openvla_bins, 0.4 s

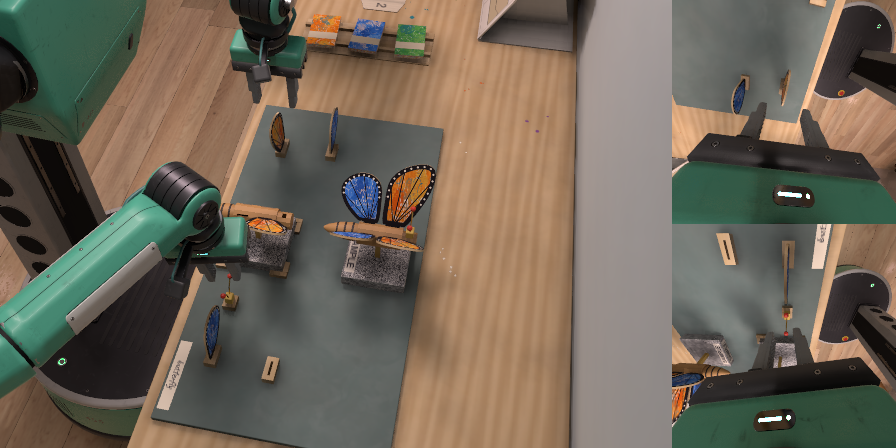R -164 70 1092, 11 48 87, -99 4 10, 26. L -102 -211 1250, 3 55 83, -98 -14 13, 50. Camera 1015, -1 -60 -80

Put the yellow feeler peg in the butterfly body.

128 134 135 122 132 161 61 128 128 128 128 128 128 117
